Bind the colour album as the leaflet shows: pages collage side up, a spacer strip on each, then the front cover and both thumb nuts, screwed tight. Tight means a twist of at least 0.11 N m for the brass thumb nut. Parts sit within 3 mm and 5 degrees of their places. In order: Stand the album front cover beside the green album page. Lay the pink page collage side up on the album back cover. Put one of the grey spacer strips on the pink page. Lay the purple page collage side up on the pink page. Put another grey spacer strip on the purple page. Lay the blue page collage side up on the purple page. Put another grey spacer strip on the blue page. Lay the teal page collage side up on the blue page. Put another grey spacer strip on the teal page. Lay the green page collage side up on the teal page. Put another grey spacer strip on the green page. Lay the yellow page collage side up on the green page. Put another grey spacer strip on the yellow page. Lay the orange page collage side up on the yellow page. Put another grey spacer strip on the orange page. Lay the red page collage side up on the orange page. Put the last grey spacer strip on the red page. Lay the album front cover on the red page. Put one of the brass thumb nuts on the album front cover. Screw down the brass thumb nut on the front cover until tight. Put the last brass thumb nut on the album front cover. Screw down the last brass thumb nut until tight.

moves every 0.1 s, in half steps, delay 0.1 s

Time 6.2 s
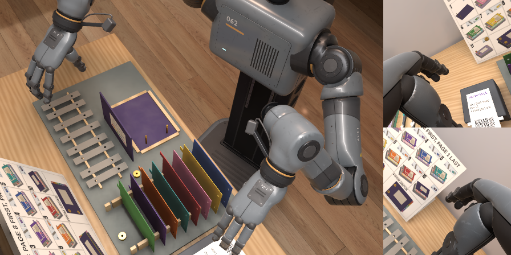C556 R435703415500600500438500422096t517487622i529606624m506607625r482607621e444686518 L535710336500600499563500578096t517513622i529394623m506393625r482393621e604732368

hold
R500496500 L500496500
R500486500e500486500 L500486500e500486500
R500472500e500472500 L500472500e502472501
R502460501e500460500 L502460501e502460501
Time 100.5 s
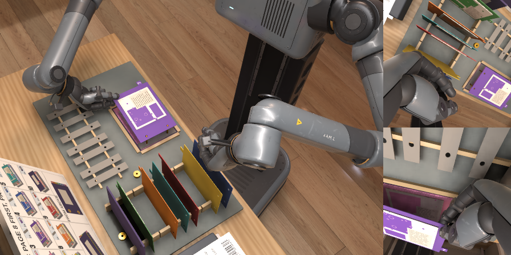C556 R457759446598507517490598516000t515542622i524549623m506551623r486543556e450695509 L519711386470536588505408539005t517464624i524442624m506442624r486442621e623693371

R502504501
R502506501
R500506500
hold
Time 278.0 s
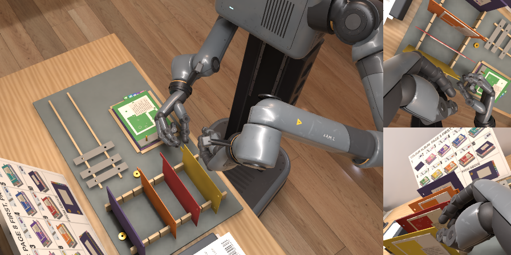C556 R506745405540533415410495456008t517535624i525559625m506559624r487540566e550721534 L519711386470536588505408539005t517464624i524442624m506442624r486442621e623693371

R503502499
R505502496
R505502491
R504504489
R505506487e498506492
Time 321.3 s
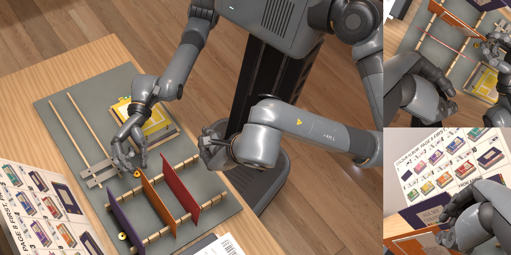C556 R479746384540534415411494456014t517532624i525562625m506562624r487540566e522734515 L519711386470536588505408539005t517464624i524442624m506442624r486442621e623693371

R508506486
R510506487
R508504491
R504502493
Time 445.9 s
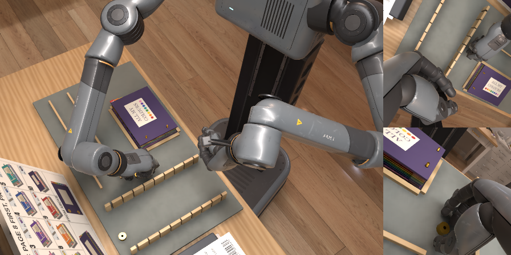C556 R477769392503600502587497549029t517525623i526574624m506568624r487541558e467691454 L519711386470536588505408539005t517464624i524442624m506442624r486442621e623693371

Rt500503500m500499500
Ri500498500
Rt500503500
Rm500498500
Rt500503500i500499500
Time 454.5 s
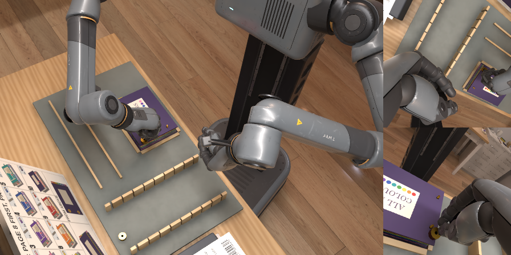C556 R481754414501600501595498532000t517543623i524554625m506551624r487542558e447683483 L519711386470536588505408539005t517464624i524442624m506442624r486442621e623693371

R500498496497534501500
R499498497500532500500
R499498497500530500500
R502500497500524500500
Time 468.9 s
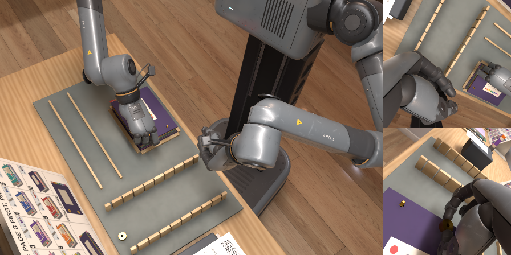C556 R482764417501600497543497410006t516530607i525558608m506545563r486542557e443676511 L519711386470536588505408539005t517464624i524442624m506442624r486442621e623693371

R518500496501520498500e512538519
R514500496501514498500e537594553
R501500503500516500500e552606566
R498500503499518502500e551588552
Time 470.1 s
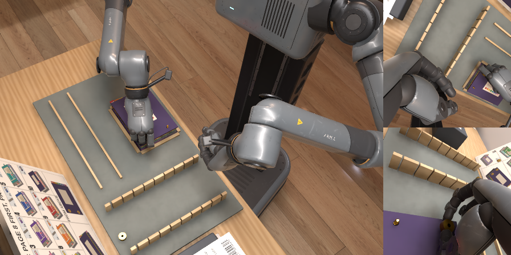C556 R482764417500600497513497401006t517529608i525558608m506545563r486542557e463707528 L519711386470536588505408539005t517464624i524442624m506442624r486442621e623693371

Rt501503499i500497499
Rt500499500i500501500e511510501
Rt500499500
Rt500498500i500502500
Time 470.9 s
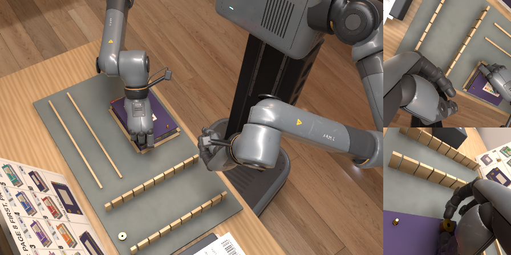C556 R482764417500600497513497401016t517523608i526565609m506545565r487542558e464709528 L519711386470536588505408539005t517464624i524442624m506442624r486442621e623693371

Rt500499499m500500506r500499505
Rt500501500m500500505r500499505
R500498500t500501500m500499505r500499505
hold
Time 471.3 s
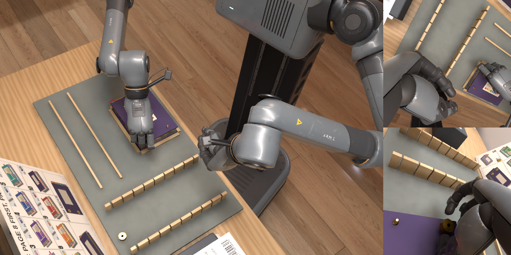C556 R482764417500600497513497401019t517522608i526570609m506544573r487540565e464709528 L519711386470536588505408539005t517464624i524442624m506442624r486442621e623693371

R500498500500496500500
R500500500500488500500m500500501
R500502500501478498500
R500500500501472498500
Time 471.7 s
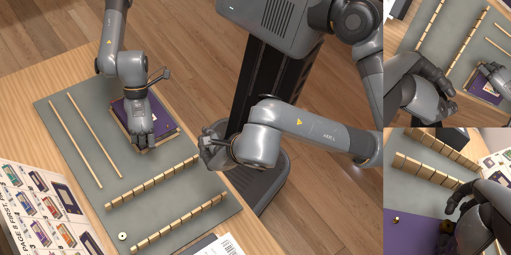C556 R482764417500600497519497402018t517522608i526570609m506544575r487540566e463708528 L519711386470536588505408539005t517464624i524442624m506442624r486442621e623693371

R498498499500468500500
R500498500500466500500
R501498498500464500500
R501500498500464500500
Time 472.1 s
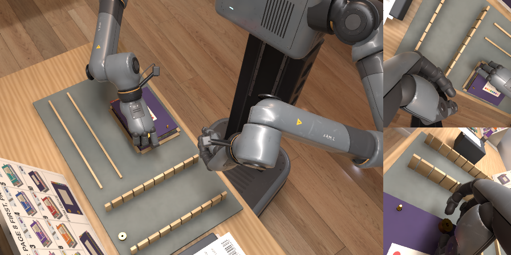C556 R482764417501600498545497411018t517522608i526570609m506544575r487540566e460706524 L519711386470536588505408539005t517464624i524442624m506442624r486442621e623693371

R501498498500466500500
R500500500500466500500
R500500500500466500500
R500500500500466500500
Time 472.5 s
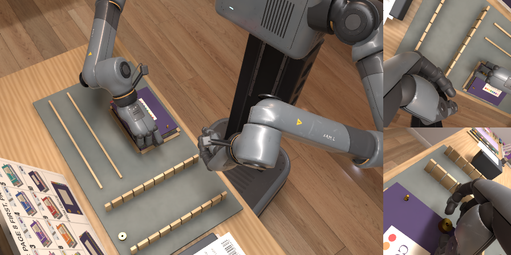C556 R482764416502600498567497426018t517522608i526570609m506544575r487540566e459706519 L519711386470536588505408539005t517464624i524442624m506442624r486442621e623693371

R503500499500466500500
R503500499500466500500
R502500501500466500500
R502500501500466500500
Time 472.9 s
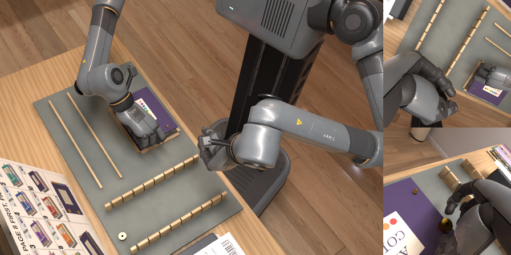C556 R482764416502600498584497445018t517522608i526570609m506544575r487540566e458707513 L519711386470536588505408539005t517464624i524442624m506442624r486442621e623693371

R500500500500466500500
R500500500503466499500
R503500499503466499500
R503500499500464500500
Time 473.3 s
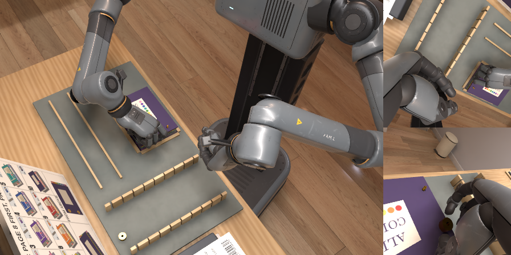C556 R482764417503600499595497469018t517522608i526570609m506544575r487540566e457706506 L519711386470536588505408539005t517464624i524442624m506442624r486442621e623693371

R500500500500464500500
R501500503500466500500
R502500501500466500500
R503500499500466500500
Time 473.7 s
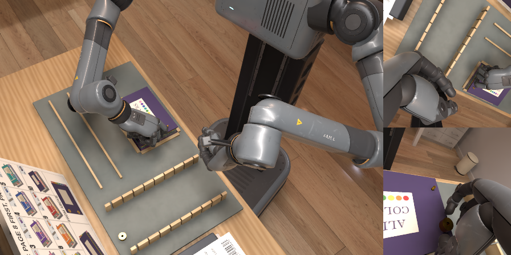C556 R482764417503600500600497495018t517522608i526570609m506544575r487540566e456705499 L519711386470536588505408539005t517464624i524442624m506442624r486442621e623693371

R502498501500466500500
R501498503502466501500
R502498501502466501500
R502500501500466500500
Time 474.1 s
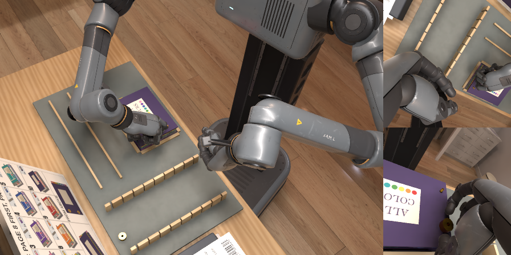C556 R482764417503600501598497518018t517522608i526570609m506544575r487540566e456704493 L519711386470536588505408539005t517464624i524442624m506442624r486442621e623693371

R502500501500466500500
R502500501500466500500
R499500502499466502500
R499500502500466500500
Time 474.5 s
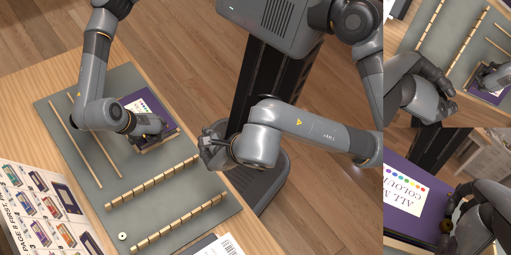C556 R483764417503600501590497542018t517522608i526570609m506544575r487540566e456702487 L519711386470536588505408539005t517464624i524442624m506442624r486442621e623693371

R502500501502466501500
R502500501502466501500
R499500502500466500500
R499498502500464500500
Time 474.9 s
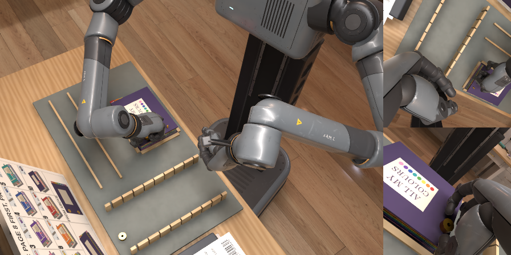C556 R483764417502600502574497567018t517522608i526570609m506544575r487540566e456700480 L519711386470536588505408539005t517464624i524442624m506442624r486442621e623693371

R500500500500464500500e497478473
R502500501500466500500e493470471
R499498502499466502500e496476475
R500498500500466500500e499478477
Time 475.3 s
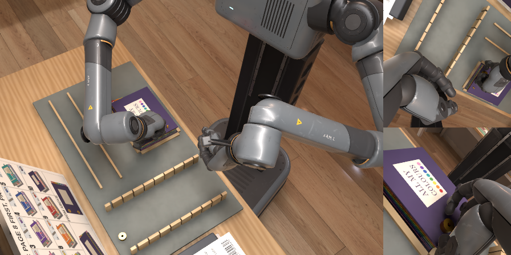C556 R482764417501600502554497584018t517522608i526570609m506544575r487540566e456695474 L519711386470536588505408539005t517464624i524442624m506442624r486442621e623693371

R502500501500466500500e499474474
R501500503500466500500e497470473
R499500502500466500500e499470474
R499498502500466500500e499476477
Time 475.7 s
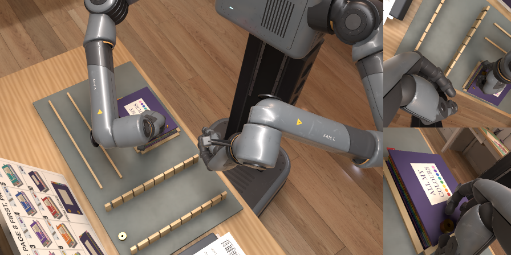C556 R482764418501600503531497595018t517522608i526570609m506544575r487540566e455689469 L519711386470536588505408539005t517464624i524442624m506442624r486442621e623693371

R499498502500466500500e501476478
R499500502500466500500e501474478
R499500502500472500500e501478482
R499500502500480500500
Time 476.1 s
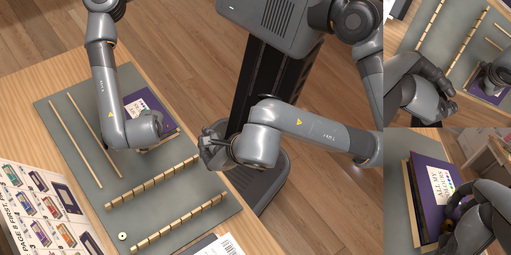C556 R482764418500600503507497600018t517522608i526570609m506544575r487540566e455684464 L519712386470536588505408539005t517464624i524442624m506442624r486442621e623693371

R500498500500488500500
hold
R500500500
hold
Rt500502500i500499500
Rt500505500i500495500
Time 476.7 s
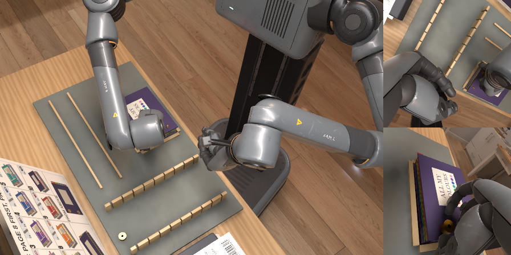C556 R482764418500600503502497600018t517522608i526570609m506544575r487540566e455683464 L519711386470536588505408539005t517464624i524442624m506442624r486442621e623693371

R502500501
Ri500495500
Rt500502500i500495500
Ri500495500
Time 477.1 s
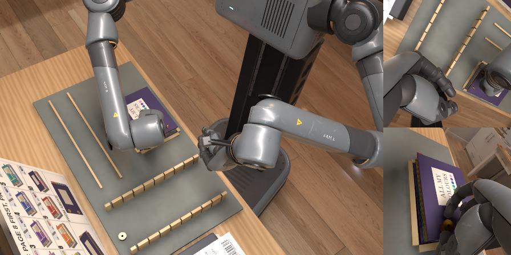C556 R482764418500600503502497600010t517527608i525564609m506544575r487540566e455683464 L519711386470536588505408539005t517464624i524442624m506442624r486442621e623693371

R500500500t500499500i500495500
Rt500497500i500495500
Ri500495500
Rt500502499i500499499
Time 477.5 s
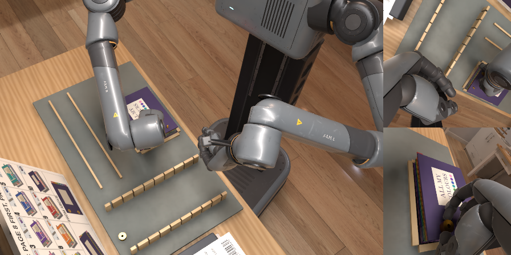C556 R482764418500600503502497600009t517526608i525559609m506544575r487540566e455683464 L519711386470536588505408539005t517464624i524442624m506442624r486442621e623693371

Rt500506499i500498498m500500497r500500498
Rt501507498i500496497r500500497
Rt501504499i500497498m500500497r500500497
R501500498t501504499i500495498m500500497r500500497
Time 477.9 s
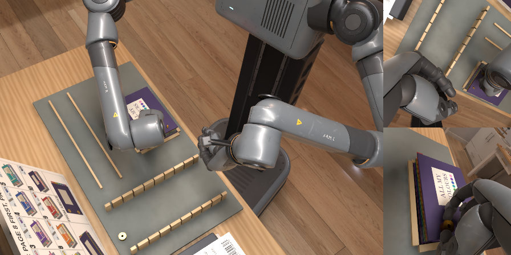C556 R482764418500600503502497600006t518529607i525559608m506544572r487540564e455683464 L519711386470536588505408539005t517464624i524442624m506442624r486442621e623693371

R503502499t500504499m500500497r500500497
Rm500500497r500500497
R504504500t500505498i499493497m500500497r500500497
Rt501506498m500500497
Rm500500497r500501498
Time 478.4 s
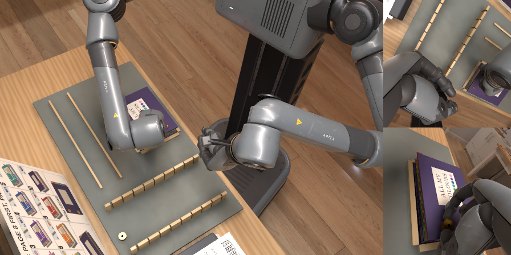C556 R482764418500600503502497600006t517529607i525559609m506544567r487540559e456683464 L519711386470536588505408539005t517464624i524442624m506442624r486442621e623693371

Rm500500497r500501498
hold
hold
R503502499500506500500m500501499r500501499
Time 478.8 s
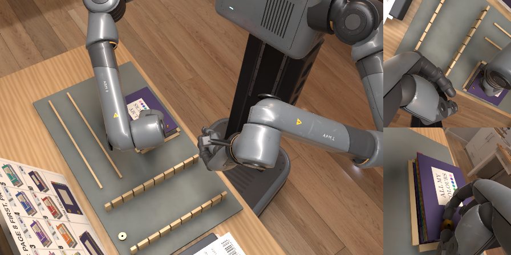C556 R482764418500600503502497600006t517529607i525559609m506544564r487541557e456684464 L519711386470536588505408539005t517464624i524442624m506442624r486442621e623693371

R503504499500516500500
R503504499500526500500
R504504498500532500500
R504504498500536500500
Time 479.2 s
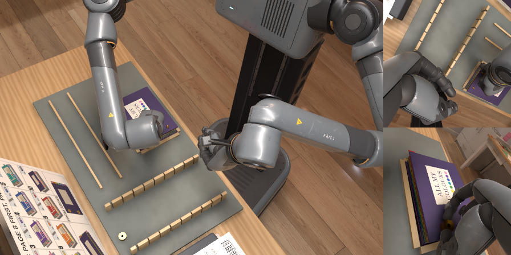C556 R483764418500600503519497598006t517529607i525559609m506545563r486542557e455685465 L519711386470536588505408539005t517464624i524442624m506442624r486442621e623693371

R504502498500536500500
R504504498500536500500
R502504497500536500500
R502504497498536499500
